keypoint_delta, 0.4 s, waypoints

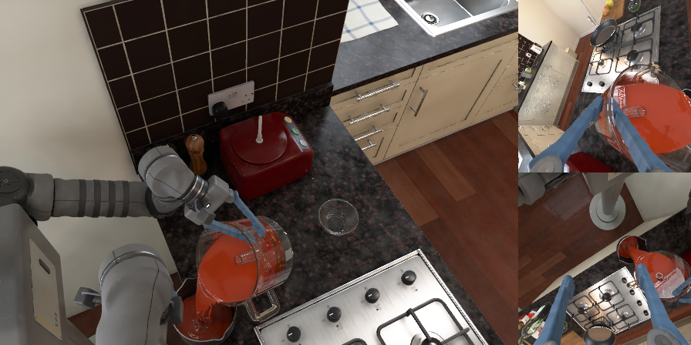R -140 821 212, 0 100 0, -3 0 100, 124. L 19 929 458, 75 62 -23, -66 64 -40, 5. Camera 1248, 2 83 55, 100 -3 0

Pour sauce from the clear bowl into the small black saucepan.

R499500500501499500501500500 L495498497507493506499499501
